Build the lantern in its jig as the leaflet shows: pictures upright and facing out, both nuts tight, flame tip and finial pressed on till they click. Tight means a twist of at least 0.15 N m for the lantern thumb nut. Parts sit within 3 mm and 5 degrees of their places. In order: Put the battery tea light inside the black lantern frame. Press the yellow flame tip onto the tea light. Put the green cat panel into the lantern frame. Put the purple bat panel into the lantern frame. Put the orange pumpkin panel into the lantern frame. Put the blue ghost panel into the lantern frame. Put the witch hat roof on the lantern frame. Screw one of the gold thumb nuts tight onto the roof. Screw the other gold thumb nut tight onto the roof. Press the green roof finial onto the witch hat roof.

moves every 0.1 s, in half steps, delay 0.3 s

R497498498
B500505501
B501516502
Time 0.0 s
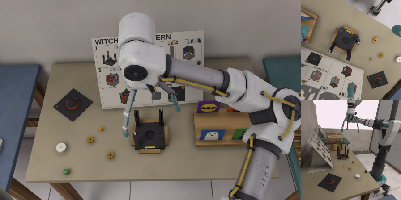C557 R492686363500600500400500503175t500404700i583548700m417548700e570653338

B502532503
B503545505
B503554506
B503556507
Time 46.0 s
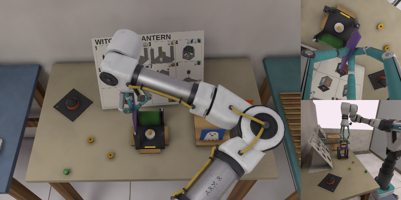C557 R480711379497600502400497504000t500492698i505503699m497503699e555652325

R498496499500502500500
R498500499
R497504498
R497508498
R497510498
R498508499
R497508500
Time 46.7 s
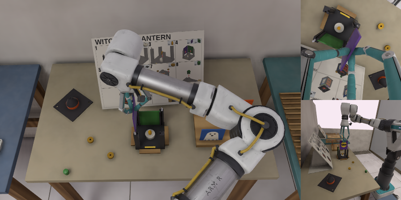C557 R480711379497600502400497504000t500492698i505503699m497503699e555652325

R497508500
R497508500
R498504499
hold
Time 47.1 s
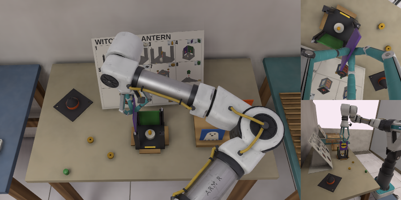C557 R480714379497600502400497504000t500492698i505503699m497503699e555653325

hold
R500518497
R500540497
R498560496
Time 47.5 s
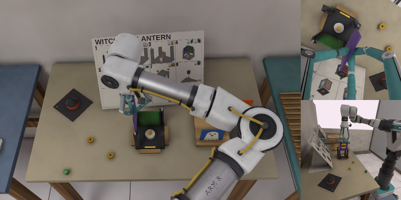C557 R480714379497600502400497504000t500492698i505503699m497503699e555654325

R494568495e507528498
R490572493501498498500
R492570494
R496560495503500500500
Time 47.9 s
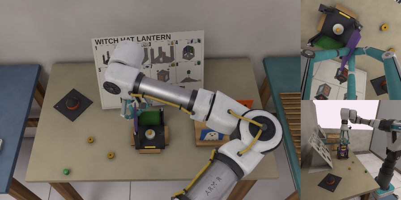C557 R480724379497600502400497504000t500492698i505503699m497503699e556658325

R500548497m525484486
R500528497
hold
hold
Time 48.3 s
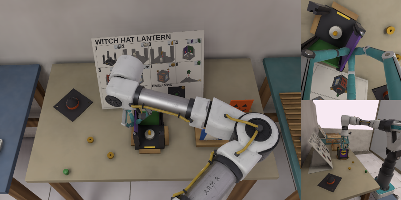C557 R479735378498600502400498504000t500492698i505503699m497503699e556662326

hold
Rt500514495i482489491m519488490
Rt500505498i494496497m507496497
Rt500499500i501500500m499500500
R500498497t500499500i501501500m499501500
Rt500499500i501501500m498501500
Rt500498500i501501500m498501500
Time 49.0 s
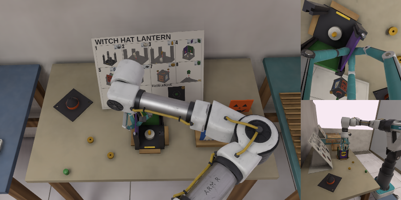C557 R479738378497600503400497504002t500490699i506504699m497504700e557664325

Rt500494500i505503500m494503500
Rt500491500i508504500m487505499
Rm490504499
Rt500498501i505502500m494502500
hold
